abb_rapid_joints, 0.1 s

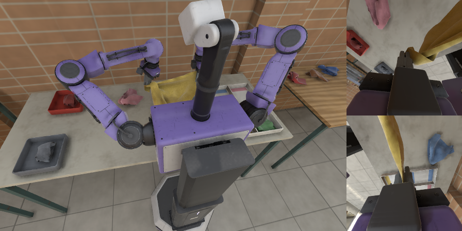R joints 161 26 38 114 -10 -83 -17, 409 -133 1117, 0 0 -100, 100 -3 0, 7. L joints 129 41 76 117 -27 -123 59, 415 152 1124, 13 22 -97, -79 -56 -24, 2. Torso joints 755. Base. Camera -283 189 1667, 63 -17 -76, -23 -97 3
T_ROB_R: MoveAbsJ [161.3,26.3,38.4,114.4,-10.1,-83.4,-17.3], vmax, fine, tool0;
T_ROB_R: g_MoveTo 6.5;
T_ROB_L: MoveAbsJ [129.5,41.2,76.1,116.7,-27.3,-122.6,59.3], vmax, fine, tool0;
T_ROB_L: g_MoveTo 2.1;
Set_torso [754.8];
Set_base [0.0,0.0,0.0];

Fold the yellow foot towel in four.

T_ROB_R: MoveAbsJ [161.4,26.6,38.3,114.4,-10.1,-83.5,-17.4], vmax, fine, tool0;
T_ROB_R: g_MoveTo 4.4;
T_ROB_L: MoveAbsJ [125.2,40.8,80.3,116.5,-25.9,-128.8,42.3], vmax, fine, tool0;
T_ROB_L: g_MoveTo 5.3;
